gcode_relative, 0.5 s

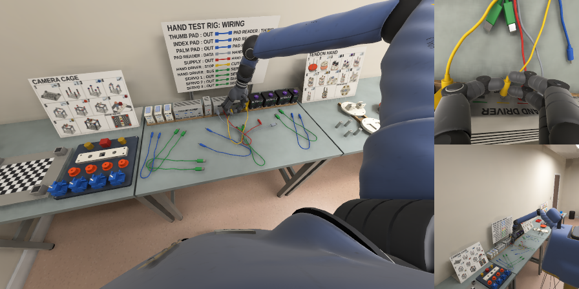R 785 -249 36, 0 20 -98, -17 96 20, 5, tips 0 -16 158, 15 12 160, -15 13 160. Base. Head -12 52. Camera 129 -22 615, 60 -12 -79, -21 -98 0

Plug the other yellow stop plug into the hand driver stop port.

G91 G1 X4.3 Y-0.1 Z-0.9 A0.0 B0.0 C0.0 S0.0
M100 (thumb) 0.0 4.0 -1.7
M100 (index) 0.0 -2.7 -1.6
M100 (middle) 0.0 -3.8 -1.7
